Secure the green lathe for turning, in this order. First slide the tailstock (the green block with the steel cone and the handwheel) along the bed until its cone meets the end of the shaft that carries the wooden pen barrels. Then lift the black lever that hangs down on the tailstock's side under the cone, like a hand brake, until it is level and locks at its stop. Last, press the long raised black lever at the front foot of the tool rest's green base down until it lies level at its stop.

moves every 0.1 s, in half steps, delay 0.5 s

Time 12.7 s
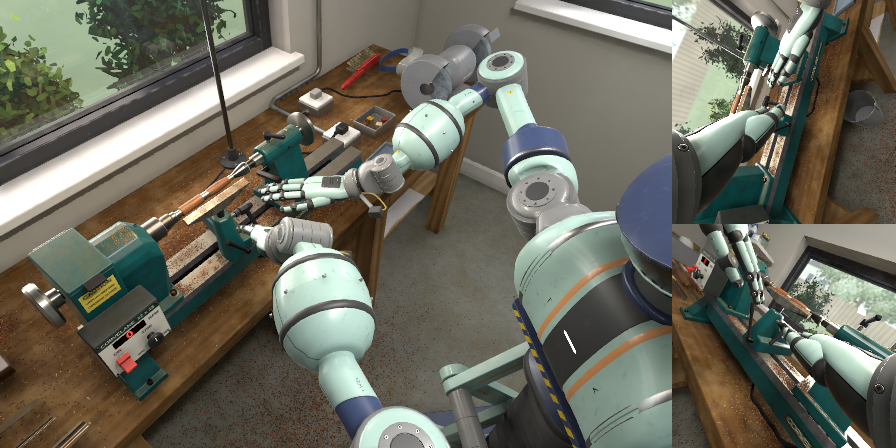C547 R487685424459591501409459508029t555604574i527644597m504654602r482641602e596622465 L470670373465592484531495405030t555396575i527357597m505347602r482355598e522620280

R543512486502490502500r501505494 L468534505502500498500
R540516478500482502500r500501498 L469536495508500495500
R535516472500478500500r500498503 L474534484513500491500
R529514469500474500500r499497504 L478536476517500486500
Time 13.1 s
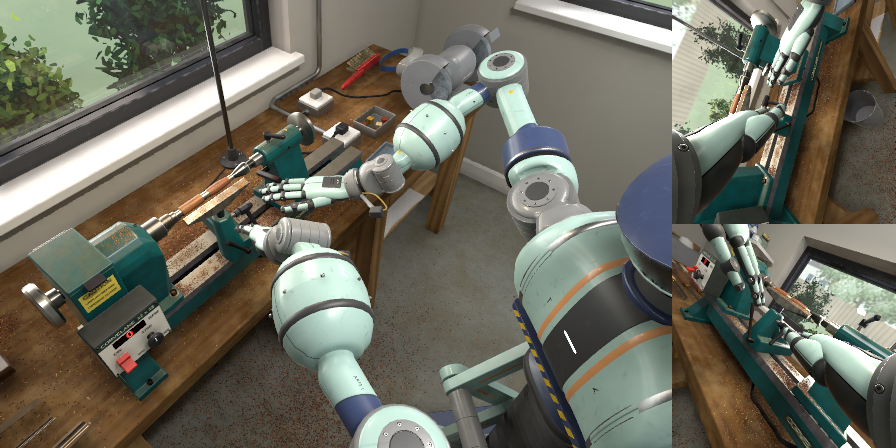C547 R488685424458591501409458508029t555604574i527644597m504654602r482643600e597622465 L469671374465592484531495405030t555396575i527357597m505347602r482355598e522621281

R523512474500476500500r499497504 L482538476521500484500r500501501
R516510482500484500500 L488540483524500482500
R509506491500490500500r500499501 L493540489522500482500m499501501r501501501
R506504495 L495538490521500484500
